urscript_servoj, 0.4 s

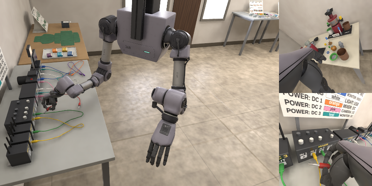R joints -3 8 103 -27 -85 101, 438 -416 97, 36 4 -93, -5 -100 -6, 2, tips 15 33 108, 22 56 109, 5 45 62, -12 43 56, -28 41 51. L joints 19 13 118 13 -99 6, 521 322 262, 0 0 -100, -100 0 0, 96, tips 15 12 123, 26 -106 124, 5 -106 125, -16 -106 122, -40 -102 103. Torso joints 587. Base. Camera 1026 455 897, -75 -34 -57, -45 89 6
servoj([-0.0464, 0.1437, 1.7999, -0.4760, -1.4751, 1.7613]) # right
rq_move(249) # right
set_thumb([0.015, 0.033, 0.108]) # right
set_index([0.022, 0.056, 0.109]) # right
set_middle([0.005, 0.045, 0.062]) # right
set_ring([-0.012, 0.043, 0.056]) # right
set_little([-0.028, 0.041, 0.051]) # right
servoj([0.3283, 0.2284, 2.0564, 0.2188, -1.7272, 0.1072]) # left
rq_move(0) # left
set_thumb([0.015, 0.012, 0.123]) # left
set_index([0.026, -0.106, 0.124]) # left
set_middle([0.005, -0.106, 0.125]) # left
set_ring([-0.016, -0.106, 0.122]) # left
set_little([-0.040, -0.102, 0.103]) # left
set_torso([0.587])
set_base([0.000, 0.000, 0.0000])

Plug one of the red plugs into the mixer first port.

servoj([0.0714, 0.0678, 1.6599, -0.6065, -1.6297, 1.9178]) # right
rq_move(255) # right
set_thumb([0.018, 0.042, 0.105]) # right
set_index([0.021, 0.049, 0.105]) # right
set_middle([0.005, 0.045, 0.063]) # right
set_ring([-0.012, 0.043, 0.055]) # right
servoj([0.3284, 0.2287, 2.0564, 0.2197, -1.7272, 0.1076]) # left
set_index([0.026, -0.105, 0.124]) # left
set_base([0.000, 0.000, -0.0001])
